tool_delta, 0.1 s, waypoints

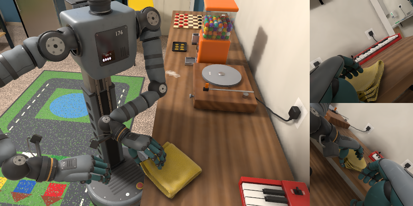R -174 610 370, 36 93 10, 89 -37 27, 46, tips 15 16 124, 21 77 125, 4 77 125, -12 77 122, -27 80 109. L -10 663 444, 49 77 -41, -71 63 31, 68, tips 15 -5 124, 21 -88 125, 4 -88 125, -13 -89 121, -28 -90 108. Camera 697, 0 65 76, 100 -1 0

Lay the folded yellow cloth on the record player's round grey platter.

R499500500500501499501t500500500i500501499m500500500r500500500l499499500 L499503500500500500489t500494500i500505500m500505500r500507500l500508501
